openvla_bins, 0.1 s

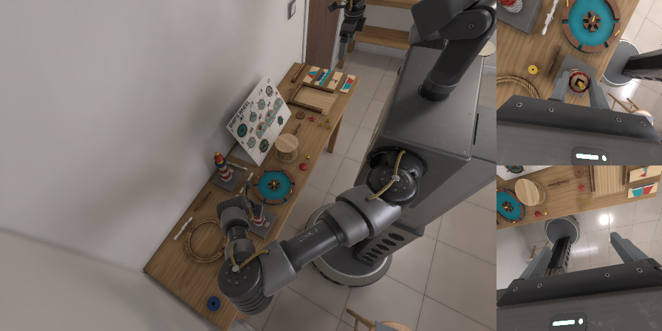R 389 -470 962, 14 53 84, 48 -78 41, 110. L 28 170 994, 25 13 96, 94 19 -27, 35. Base. Camera 1118, -14 -53 -84

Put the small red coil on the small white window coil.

128 128 128 128 128 128 255 128 130 131 128 128 128 59 128 128 128
